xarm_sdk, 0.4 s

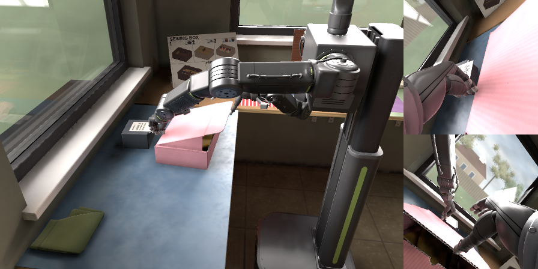R 416 -1 212, 69 4 -72, 72 5 69, 81, tips 13 -11 103, 18 83 105, 3 83 105, -11 83 102, -24 83 88. L 648 45 93, 6 -7 -100, -63 78 -9, 0, tips 11 -55 96, 17 -35 103, 3 -39 102, -10 -42 102, -23 -44 91. Base. Camera 295 1093 753, 15 -84 -52, -98 -17 -1
right.set_servo_cartesian([416.0, -1.3, 211.9, 136.2, 0.2, 93.5])
right.set_gripper_position(850)
right.move_thumb(12.5, -10.8, 102.8)
right.move_index(17.7, 82.7, 105.3)
right.move_middle(3.4, 82.7, 105.3)
right.move_ring(-10.9, 82.7, 102.5)
right.move_little(-23.9, 83.0, 88.5)
left.set_servo_cartesian([647.5, 45.2, 93.5, -175.0, 0.1, -141.1])
left.set_gripper_position(0)
left.move_thumb(10.6, -55.4, 95.7)
left.move_index(17.1, -34.8, 102.5)
left.move_middle(2.8, -39.3, 102.1)
left.move_ring(-10.5, -42.1, 102.4)
left.move_little(-23.2, -44.2, 91.4)
base.move(0.0, 0.0, 0.0)

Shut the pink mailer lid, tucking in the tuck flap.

right.set_servo_cartesian([404.7, -4.6, 210.4, 131.7, 0.4, 91.9])
right.set_gripper_position(788)
right.move_thumb(12.5, -5.1, 104.4)
right.move_index(17.6, 82.5, 105.3)
right.move_middle(3.4, 82.1, 105.3)
right.move_ring(-10.8, 82.1, 102.4)
right.move_little(-23.8, 82.2, 88.8)
left.set_servo_cartesian([647.5, 45.1, 89.7, -175.2, 0.1, -141.2])
left.move_thumb(16.9, -69.5, 85.5)
left.move_index(15.4, -22.0, 95.0)
left.move_middle(4.0, -36.1, 100.3)
left.move_ring(-10.5, -42.2, 102.5)
left.move_little(-23.3, -44.1, 91.4)
base.move(-0.2, -0.1, 0.0)
